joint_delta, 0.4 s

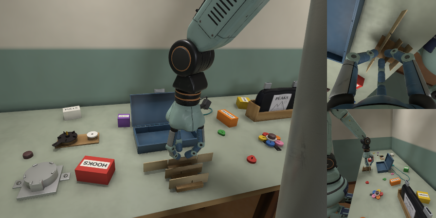R joints -23 -1 134 -7 37 -148, 274 119 57, 0 0 -100, -100 6 0, 17, tips 0 -17 146, 14 8 146, -14 8 146. Torso joints 155. Base. Camera -95 313 386, 84 -31 -44, -33 -94 4

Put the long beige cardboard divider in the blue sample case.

R501530513492457510503t500499501i501501501m499501501
